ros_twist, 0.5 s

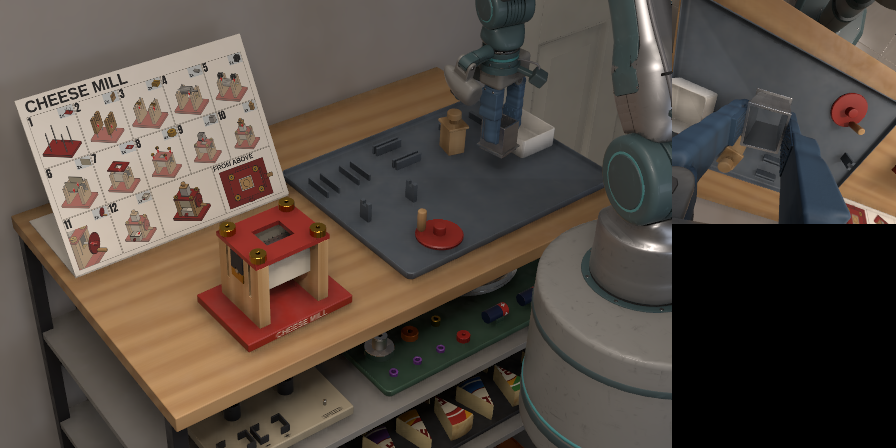R 472 -97 138, 0 -1 -100, -19 98 -1, 41. Base. Camera -759 1073 1165, 67 -46 -59, -56 -83 1

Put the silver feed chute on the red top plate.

twist: {linear: {x: -0.019, y: 0.182, z: 0.071}, angular: {x: 0.01, y: 0.00, z: 0.62}}
gripper: {position: 0.031}
cmd_vel: {linear: {x: 0.000, y: 0.000}, angular: {z: 0.000}}
